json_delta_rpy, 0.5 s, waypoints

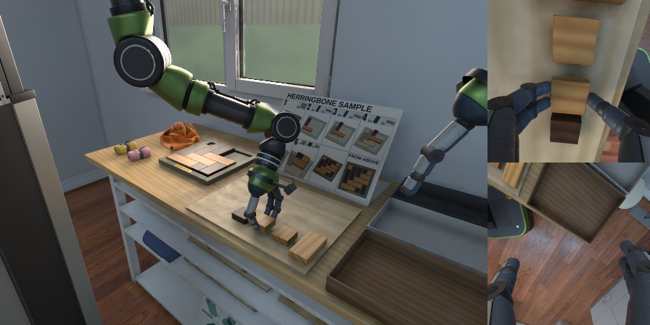R 659 -69 1074, 0 0 -100, 100 0 0, 126, tips 0 -75 146, 12 74 147, -12 74 147. L 392 204 818, 2 2 -100, -61 -79 -3, 43, tips 0 31 145, 12 -29 146, -12 -29 147. Base. Camera 384 -430 1269, -6 91 -42, 100 6 -1

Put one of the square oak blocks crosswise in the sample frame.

{"right": {"position": {"x": -0.5, "y": 0.6, "z": 0.1}, "rotation": {"roll": -0.1, "pitch": -0.2, "yaw": 0.0}}, "left": {"position": {"x": -13.0, "y": 49.3, "z": 30.0}, "rotation": {"roll": 0.7, "pitch": -0.4, "yaw": 0.1}, "grip": 0.22, "thumb": {"thumb_x": 0.0, "thumb_y": -9.1, "thumb_z": -1.9}, "index": {"index_x": 0.0, "index_y": 7.2, "index_z": -1.4}, "middle": {"middle_x": 0.0, "middle_y": 7.7, "middle_z": -1.8}}, "base": {"forward": 0.4, "left": -0.1, "turn_left": -0.1}}
